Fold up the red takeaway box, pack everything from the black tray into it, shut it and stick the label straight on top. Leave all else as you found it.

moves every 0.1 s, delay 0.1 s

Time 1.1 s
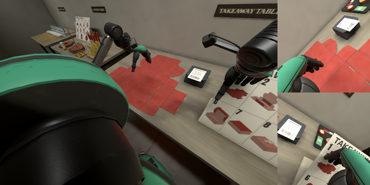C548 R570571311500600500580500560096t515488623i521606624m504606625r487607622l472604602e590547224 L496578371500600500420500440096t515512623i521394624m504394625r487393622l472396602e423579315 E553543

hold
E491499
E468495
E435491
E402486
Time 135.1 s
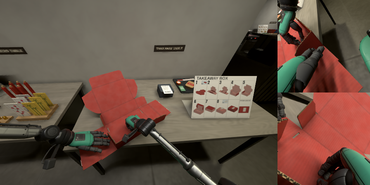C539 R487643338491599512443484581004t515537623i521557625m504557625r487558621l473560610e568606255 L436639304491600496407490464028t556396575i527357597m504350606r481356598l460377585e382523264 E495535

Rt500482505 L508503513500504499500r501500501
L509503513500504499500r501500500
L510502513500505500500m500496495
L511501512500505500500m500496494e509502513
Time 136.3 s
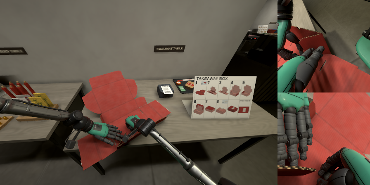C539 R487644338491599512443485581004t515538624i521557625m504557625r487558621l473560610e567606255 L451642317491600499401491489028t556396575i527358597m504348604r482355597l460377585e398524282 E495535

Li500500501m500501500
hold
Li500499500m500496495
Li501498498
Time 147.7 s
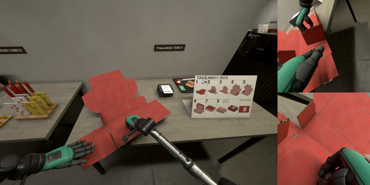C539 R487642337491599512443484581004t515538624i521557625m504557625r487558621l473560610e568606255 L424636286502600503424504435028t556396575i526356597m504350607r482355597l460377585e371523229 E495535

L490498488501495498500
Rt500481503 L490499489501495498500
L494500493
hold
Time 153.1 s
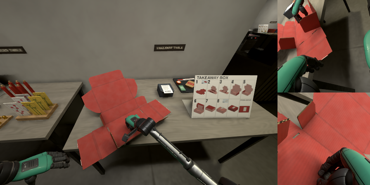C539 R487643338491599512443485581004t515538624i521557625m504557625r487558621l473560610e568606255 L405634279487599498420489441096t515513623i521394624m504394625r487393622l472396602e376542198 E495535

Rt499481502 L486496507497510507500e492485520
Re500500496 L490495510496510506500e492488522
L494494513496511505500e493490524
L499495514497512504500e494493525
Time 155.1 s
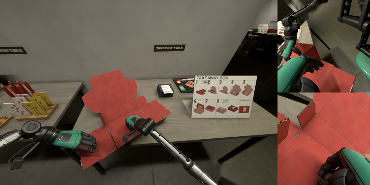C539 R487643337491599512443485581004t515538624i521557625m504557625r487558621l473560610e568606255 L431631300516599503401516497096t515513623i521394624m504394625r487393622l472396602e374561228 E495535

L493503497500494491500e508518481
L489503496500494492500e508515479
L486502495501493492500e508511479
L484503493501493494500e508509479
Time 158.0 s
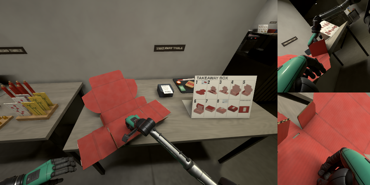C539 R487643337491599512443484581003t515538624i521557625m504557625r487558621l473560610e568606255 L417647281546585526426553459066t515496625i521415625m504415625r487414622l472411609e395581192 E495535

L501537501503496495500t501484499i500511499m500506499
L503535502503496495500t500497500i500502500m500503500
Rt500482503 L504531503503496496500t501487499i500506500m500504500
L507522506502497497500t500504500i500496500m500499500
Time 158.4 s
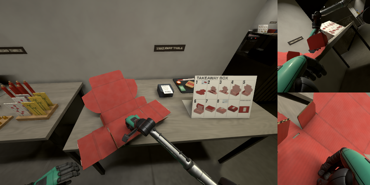C539 R487643337491599512443484581004t515538624i521557625m504557625r487558621l473560610e568606255 L418662281552579533434562457048t515484624i521422625m504419625r487418622l472416609e403591198 E495535

L512510509m500499500e504506507
Rt500481503 L516502512
L517500512
L517500512
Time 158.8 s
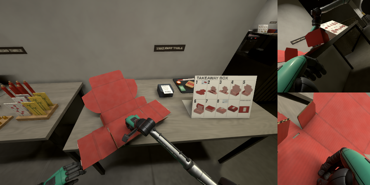C539 R487643337491599512443485581004t515538624i521557625m504557625r487558621l473560610e568606255 L423668284553576536437565457053t515487624i521419625m504419625r487418622l472416609e406595202 E495535

L517499512
L515499511
L511500509
L507500506
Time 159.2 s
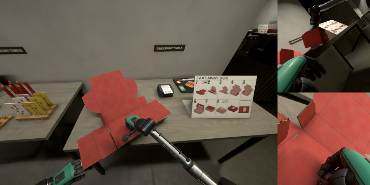C539 R487643337491599512443484581004t515538624i521557625m504557625r487558621l473560610e568606255 L430668289553577536437564457054t515488624i521418625m504419625r487418622l472416609e408597202 E495535

Rt499481503 L503500503
hold
hold
L499496501
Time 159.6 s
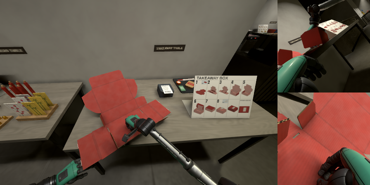C539 R487643337491599512443484581004t515538624i521557625m504557625r487558621l473560610e568606255 L432668290553577536437564457054t515488624i521418625m504419625r487418622l472416609e409597203 E495535

L499490500
L499484500
L499480500
L498479500e491489490
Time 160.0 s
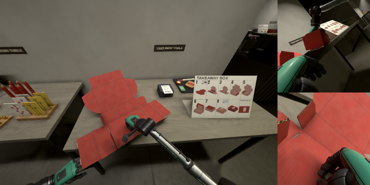C539 R487643337491599512443484581004t515538624i521557625m504557625r487558621l473560610e568606255 L432662290553577536437564457054t515488624i521418625m504419625r487418622l472416609e407595199 E495535

L498479500
L499479502
L500479504m499500500
Rt500482504 L502479506m499500501
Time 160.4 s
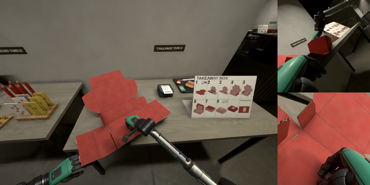C539 R487643337491599512443484581004t515538624i521557625m504557625r487558621l473560610e568606255 L431654290553577536437564457054t515488624i521418625m504419625r487418622l472416609e405591196 E495535

L503480507
L504480508
L505480508m500499500
L506480510m500498500e493494499
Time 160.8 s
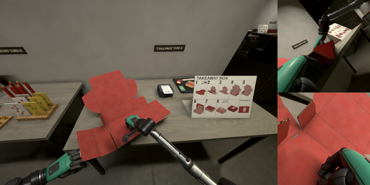C539 R487643338491599512443484581004t515538624i521557625m504557625r487558621l473560610e568606255 L433645292553577536437564457054t515488624i521418625m504420626r487418622l472416609e403589194 E495535

L507481511
L508482511
L507483511
L508484512
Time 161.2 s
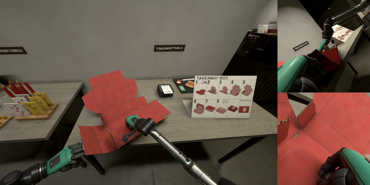C539 R487643337491599512443484581004t515538624i521557625m504557625r487558621l473560610e568606255 L436636296553577536437564457054t515488624i521418625m504419626r487418622l472416609e400587194 E495535

L509484514m500499499
L509484514
Rt500481503 L508484513e492497507
L509485514
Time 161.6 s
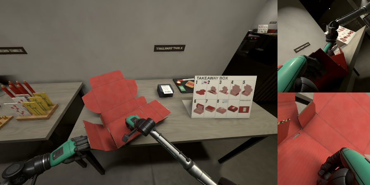C539 R487643337491599512443484581004t515538624i521557625m504557625r487558621l473560610e568606255 L439630301553577536437564457054t515488624i521418625m504419625r487418622l472416609e398586196 E495535

L510486515
L510488515
Rt500481502 L510488516
L510490517
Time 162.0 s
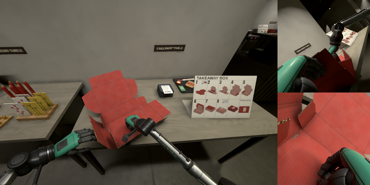C539 R487643337491599512443484581004t515538624i521557625m504557625r487558621l473560610e568606255 L444623307553577536437564457054t515488624i521418625m504419625r487418622l472416609e395586201 E495535

L511491517
L513492518m500498501
L513493517
Rt500482504 L510496514e496500513
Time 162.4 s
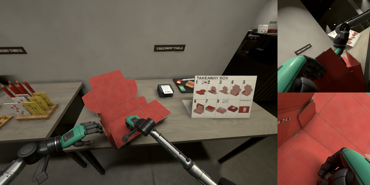C539 R487643337491599512443485581004t515537623i521557625m504557625r487558621l473560610e568606255 L449619314553577536437564457055t515488624i521418625m504418625r487418622l472416609e393587209 E495535

L507498509
L503499505
L501500503
hold
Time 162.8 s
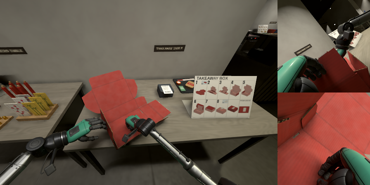C539 R487643338491599512443485581004t515538623i521557625m504557625r487558621l473560610e568606255 L452618317553577536437564457055t515488624i521418625m504418626r487418622l472416609e392587211 E495535

Rt500482504 Lm501500500
hold
L501500503
Rt500483504 L503500504
L505499506m499499500
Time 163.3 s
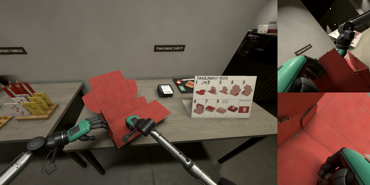C539 R487643338491599512443484581004t515538623i521557625m504557625r487558621l473560610e568606255 L452618318553576536437564457054t515488624i521418625m505419626r487418622l472416609e392588212 E495535

L506498508m499499500
L507497509
L507498508i500500501
L507499508i500499501
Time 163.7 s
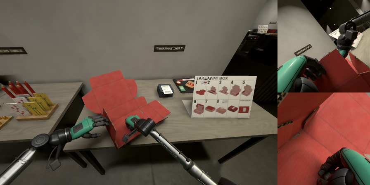C539 R487643338491599512443484581004t515538624i521557625m504557625r487558621l473560610e568606255 L455616321553577536437564457054t515488624i521419625m504419625r487418622l472416609e392588216 E495535

L508500508
L508501508
L508501508
Rt500482503 L508503507i500497500
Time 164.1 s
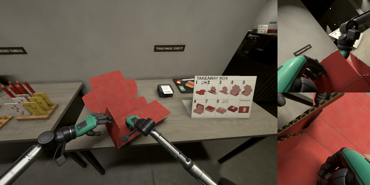C539 R487643338491599512443484581004t515538624i521557625m504557625r487558621l473560610e568606255 L458617323553577536437564457054t515488624i521420626m504418625r487418622l472416609e393589218 E495535

L507506506
L507507506i500496500
L506508506m500501500
L504509504
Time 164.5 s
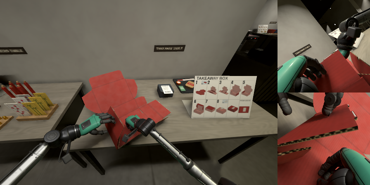C539 R487643338491599512443484581004t515538624i521557625m504557625r487558621l473560610e568606255 L462619325554576536437565457056t515488624i521417626m504418625r487418622l472416609e395592221 E495535

L502510502
L501510501i500501500
Rt500481503 L501508502i500503500
hold
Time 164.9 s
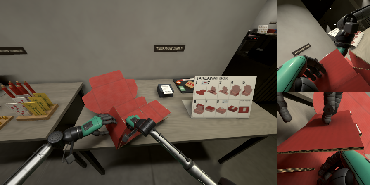C539 R487643338491599512443484581004t515538624i521557625m504557625r487558621l473560610e568606255 L462621326554576536437565457056t515488624i521415626m504419625r487418622l472416609e396593221 E495535

Li500504499
Li500505499
hold
Li500502500
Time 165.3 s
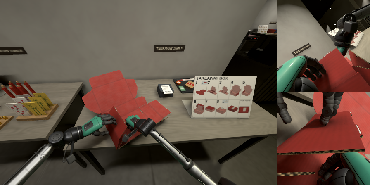C539 R487643338491599512443484581004t515538624i521557625m504557625r487558621l473560610e568606255 L462622326554576536437565457054t515488624i521419625m504419625r487418622l472416609e397593221 E495535

Li500499501
L499502501t500501500i500497501m500498500r500498500l500498500
L498500501
L498497501500500500500t500503500i500496500m500496500r500496500l500497500
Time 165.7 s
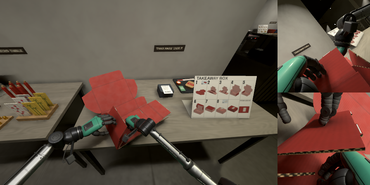C539 R487643338491599512443484581004t515538624i521557625m504557625r487558621l473560610e568606255 L462622326553576536437565457055t515488624i521418625m504418625r487417622l472415609e397593221 E495535

L498494501501500499500t500503500i500495500
L497491501501500498500t500503500i500494500l500498500
L498491502501500498500t500505500i500492500m500496500r500496500l500497500
L499492502501500498500t500503500m500498500r500497500
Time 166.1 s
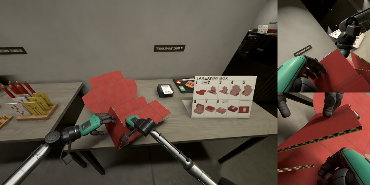C539 R487643338491599512443484581004t515538624i521557625m504557625r487558621l473560610e568606255 L461618325555574538438567458063t515492624i521414626m504414625r487413622l472411609e396593220 E495535

L501494503t500507500i500489499m500494500r500493500l501495499
Rt500482504 L504498504499500501500t500503500i500493499m500497500r500497500l501498499e494497505
L506502506497500504500t500507500i500490499m500493500r500494500l500495498
L506505507495500507500t500503500i500495499m500497500r500498500l500496499
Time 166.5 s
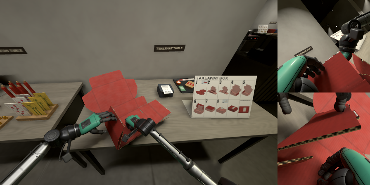C539 R487642337491599512443484581004t515538624i521557625m504557625r487558621l473560610e568606255 L462616326555575537438566458075t515497624i521406625m504409625r487408622l473409609e395592221 E495535

Rt500482503 L506507507495500507500t500504500i500494499m500496500r500496500l499494498
L505509505495500507500t500501500i500498500m500499500r500499500l500498499
L504510504494500508500i500503501
L503509504495500507500t500498500i500505501m500501500r500502500l500501501
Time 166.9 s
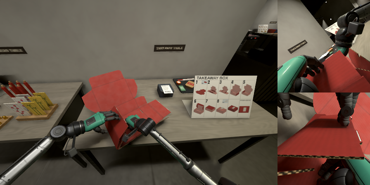C539 R487642337491599512443484581004t515538624i521557625m504557625r487558621l473560610e568606255 L464619328547583532432556454084t515501624i521399624m504404625r487405622l473405607e391588227 E495535

L501508503496500505500t500492501i500508501m500502500
L500506502497500504500t501484501i500510501m500505500
Rt499481503 Lt501479500i500512501m500508500
Lt500505500i500499500m500503501
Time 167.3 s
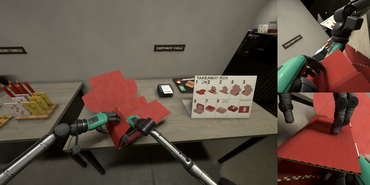C539 R487642337491599512443484581004t515538624i521557625m504557625r487558621l473560610e568606255 L464622328541587528428549451063t516487625i521410626m504407625r487407622l472405607e389586231 E495535

Lt499512499
Li500495499
L500502502t500506499
L500502502499500501500t501500500i500499500m500501500r500502500l500502501
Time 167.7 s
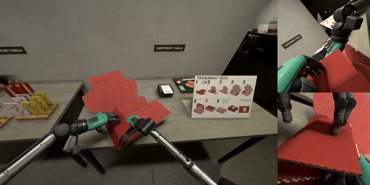C539 R487642337491599512443484581004t515538624i521557625m504557625r487558621l473560610e568606255 L464622328541587528428549451076t515498624i521407625m504408625r487407622l472405607e389586231 E495535

L500503501498500502500t500494501i500504501m500502500
L500504501498500503500t501484500i500509501m500505500r500506500l500505502
L499505501497500504500t501470497i499516500m500510499
L498506500497500503500t502471496i499516500m500510500r500505500l500504501
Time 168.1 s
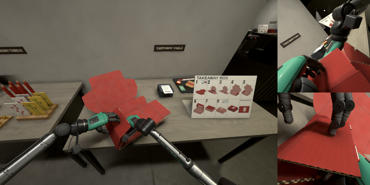C539 R487642337491599512443484581004t515538624i521557625m504557625r487558621l473560610e568606255 L464623328537589526426545450056t516483625i521413626m504412625r487412622l472410609e388585232 E495535

L497506500498500503500t502468491i500523497m500515498r500504500l500504500
Rt500481503 L497506500t499514502i501503500m500505501r500508500l500507500
L497507499500500500500l500506500
L497507499501500498500t498522504i500494501m500499501r500506500l500504500
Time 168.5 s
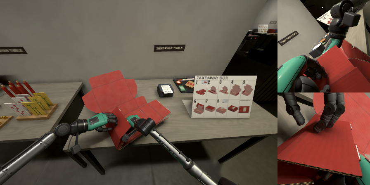C539 R487643337491599512443484581004t515538624i521557625m504557625r487558621l473560610e568606255 L463624327536590525425544450029t516469622i521427625m504423625r487418622l472416609e388585232 E495535

L498505499i500496500l500503500e499499496
R503515498 L499504500500500499500m500502500
Rt500481504
hold
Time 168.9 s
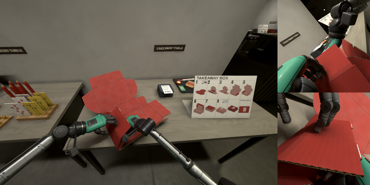C539 R487643337491599512443484581004t515538624i521557625m504557625r487558621l473560610e568606255 L462625326538588526427547450046t515483624i521422625m504423625r487422622l472420609e388584230 E495535

L501503502
Li501500501
L501502502
L499500501500500499500
L498498500501500498500t500501500m500499500
L497495499502500498500
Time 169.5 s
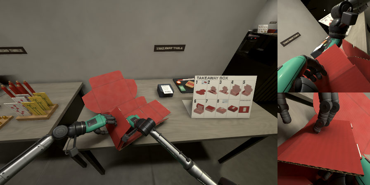C539 R487642337491599512443484581004t515538624i521557625m504557625r487558621l473560610e568606255 L461624326540588527428548450045t515483624i521423626m504423625r487422622l472420609e388585228 E495535

L496493498502500497500
Rt500480503 L495492498502500497500
L494492497502500497500
L491493495502500496500
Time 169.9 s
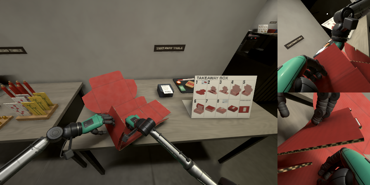C539 R487642337491599512443484581004t515538624i521557625m504557625r487558621l473560610e568606255 L460621325543585529429552452046t515484624i522423626m504422625r487422622l472420609e387584226 E495535

L489494494502500496500i499498500
R503514498 L488494493502500497500
R503513498 L487495492502500497500
R503511498 L485498491
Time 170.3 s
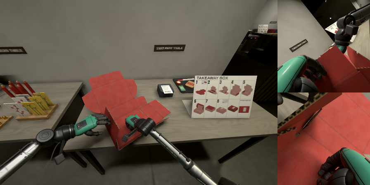C539 R487642337491599512443485581004t515538624i521557625m504557625r487558621l473560610e568606255 L454617321548582533433558454047t515484624i521422626m504422625r487422622l472420609e387583218 E495535

R503510497 L484500489501500498500i500499499e500496485
R503508498 L483501489501500498500i500501499
R503506498 L482501488i500501500
R503504498 L481500487
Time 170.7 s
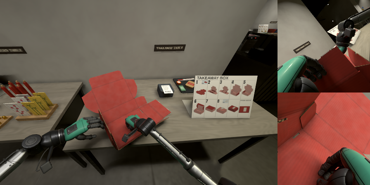C539 R487642337491599512443485581004t515538624i521557625m504557625r487558621l473560610e568606254 L448617317550579534435561455047t515484624i521422625m504422625r487422622l472420609e387582212 E495535

R503501498t499482502 L481499486499501501500
R503495498t499485501 L481498486498501503500
R503487499t499491500 L481497486497500504500t500499500i500501500m500501500
R502480501t500505500 L481494486497499504500e494483487
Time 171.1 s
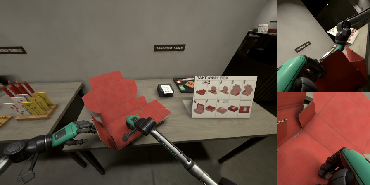C539 R488641336492599511443486581020t515522627i521557625m504557625r487558621l473560610e568606254 L439616311549581533433559455047t515484624i521422626m504422625r487422622l472420609e387579205 E495535

R502477501t500513499i500501500m500502500r500501500l500501500 L482489487496498505500t500496500i500505500m500504500r500505500l500504500
R504475500501500500500t500514498 L486480490494497507500t500493500m500502500l500505500
R507475498501500501500t500507498i500504500m500504500r500503500l500504500 L489473493493495508500t500499500i500501500m500501500r500502500l500501500
R510475497502501502500r500503500 L492471495493494509500t500497500i500505500m500505500r500505499l500504500
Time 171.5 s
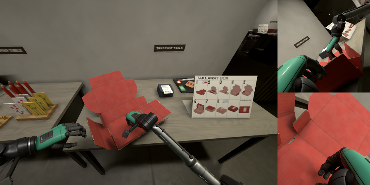C539 R490630336491599512443485581011t515532625i521558625m504559625r487559621l473560610e570605256 L431610305539587529430549448038t515479624i521427626m504425625r487426622l472424609e383567198 E495535

R512476496502501502500t500498500i500504500m500504500r500504500l500504500 L492472500493494509500t500493500i500510500m500509500r500510500l500509500
R511475495502500501500t500497500i500503500m500503500r500504500l500503500 L492472507493493508500t500489500i500513500m500512500r500513500l500512500e491486508
R511478494503500501500t500496500i500504500m500504500r500504500l500504500 L492474512493492507500t500489500i500513500m500512500r500512500l501512500e492493513
R513485490504500502500t500493500i500507500m500506500r500507500l500507499 L494480511494493506500t500490500i500506500m500507500r500506500l501506500
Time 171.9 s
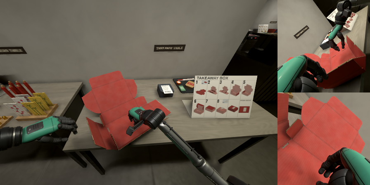C539 R494621335489598515444481581015t515532625i521562625m504562625r487563621l473565610e573604255 L427599305527593524430536438024t515474624i521435626m504433625r487435622l472432609e380561199 E495535

R517492485504500503500t500497500i500503500m500503500r500503500l500503499 L496488507496496504500t500497500i500504500m500505500r500504500l500505500
R518497481504500504500t500493500i500507500m500507500r500507500l500507500 L499495502t500497500m500503500l500503500
R518499479504500504500t500497500i500503500m500503500r500502500l500502500 L500498500t500495498i500505498m500502499
R518501479504500503500t500492500i500508500m500508500r500507500l500507500 Lt501487496i500508497m500504498
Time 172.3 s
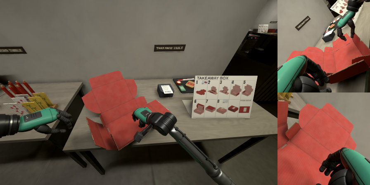C539 R501616328484596522446473579029t514525624i521569625m504569625r487570621l473572609e585603244 L425593308519596519433527431008t515466624i521443626m504442625r487442622l472440609e377559203 E495535

R517501481504500502500t501497500i500502500m500502500r500502500l500502500 Lt500499500i501500500m500501500
R513501485503500502500t501493500i500506500m500506500r500507500l500507500 Lt500498500i500501500m500501500
R508501490502500502500t500489500i500510500m500510500r500510500l500510500 Lt501491497i500505498m500502499
R504500496t500489500i500511500m500511500r500511500l500508500 Lt500503502i500498501m500499501
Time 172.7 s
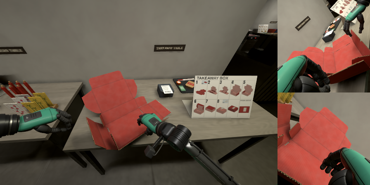C539 R507616320481594528447466578041t515519625i521575625m504575625r487576622l473578609e592599234 L425593308520596519433528431000t515460623i521446625m504444625r487442622l473441609e377559203 E495535

Ri500507500m500507500 Lt500505502i500496501m500499501
Rl500503500
hold
hold
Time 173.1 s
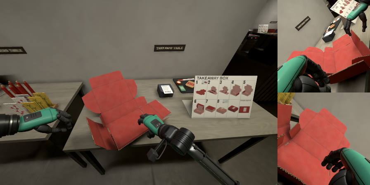C539 R508616320480594528447466578060t515509624i521584625m504584625r487585622l473587609e593599233 L425593308519596519433528431005t515463624i521443625m504443625r487442622l473441609e377559203 E495535

hold
L500499499
hold
L501499499
hold
L500500500
